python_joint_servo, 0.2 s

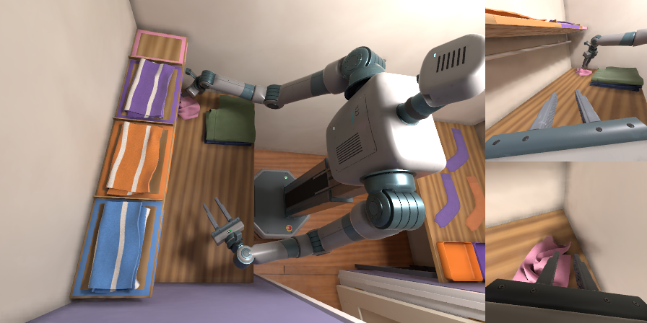R joints 23 15 5 69 0 -62 23, 719 -491 57, 47 -27 -84, -50 -87 0, 36. L joints -3 9 11 102 80 -71 -73, 545 163 192, 51 -82 -26, -85 -53 0, 45. Torso joints 939. Base. Camera 584 338 1202, -16 -35 -92, -98 -1 17
right.servo_j([0.404, 0.270, 0.084, 1.197, 0.006, -1.090, 0.396])
right.gripper.move(0.036)
left.servo_j([-0.057, 0.165, 0.197, 1.781, 1.397, -1.240, -1.281])
left.gripper.move(0.045)
torso.move(0.939)
base.move(0.000, 0.000, 0.000)

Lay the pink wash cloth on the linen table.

right.servo_j([0.400, 0.269, 0.085, 1.186, 0.002, -1.064, 0.399])
right.gripper.move(0.039)
